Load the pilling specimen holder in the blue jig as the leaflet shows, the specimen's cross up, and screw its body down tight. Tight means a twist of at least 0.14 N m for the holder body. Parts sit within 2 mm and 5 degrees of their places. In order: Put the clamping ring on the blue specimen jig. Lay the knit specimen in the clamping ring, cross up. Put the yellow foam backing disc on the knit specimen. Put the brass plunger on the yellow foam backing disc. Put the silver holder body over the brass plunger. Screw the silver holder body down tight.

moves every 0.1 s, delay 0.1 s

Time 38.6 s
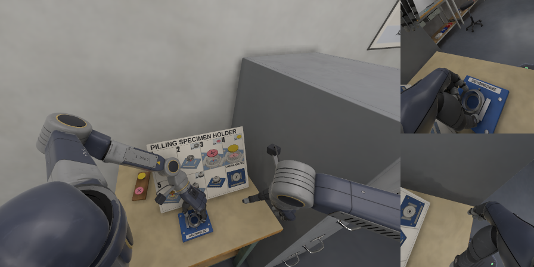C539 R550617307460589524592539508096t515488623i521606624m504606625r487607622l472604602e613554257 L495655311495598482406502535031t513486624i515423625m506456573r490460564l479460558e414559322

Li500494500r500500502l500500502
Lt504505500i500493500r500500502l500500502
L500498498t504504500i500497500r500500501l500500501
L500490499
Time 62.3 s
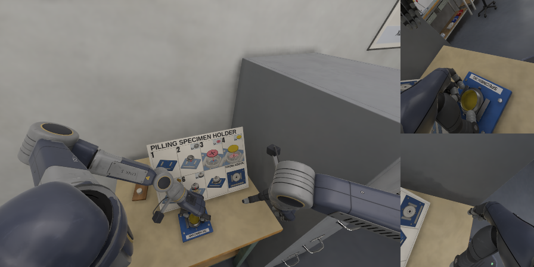C539 R550618307460589524592539508096t515488623i521606624m504606625r487607622l472604602e613555257 L495657311500600500403500523030t516484607i516422607m506457574r490460566l478460559e408562316

L500480499
L499467502502500498500
L498457507505501495500
L496452513506501492500
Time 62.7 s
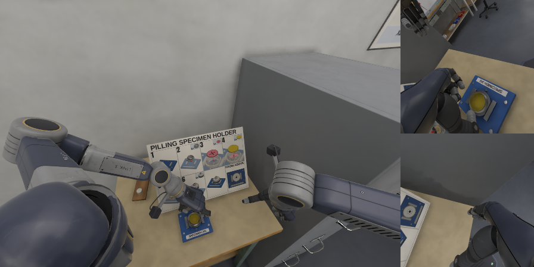C539 R550618307460589524592539508096t515488623i521606624m504606625r487607622l472604602e613555257 L495647312502600502403501523030t516484607i516422607m506457574r490460566l478461559e405556313

L493452519507501490500e471503458
L492454523508500489500e474512458
L492455526507499489500
L491456529507499490500
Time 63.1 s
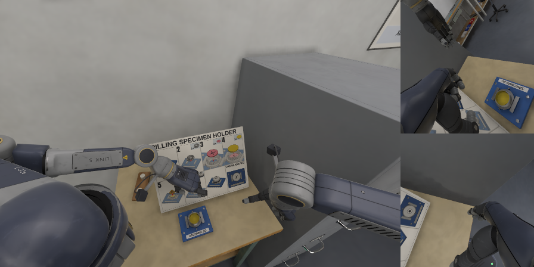C539 R550617307460589524592539508096t515488623i521606624m504606625r487607622l472604602e613555257 L493626322517598513404513525030t516484607i516422607m506457574r490460566l478461559e394555297

L490457531507499490500
L489459532507499491500
L489460533507499492500
L488461534507499493500
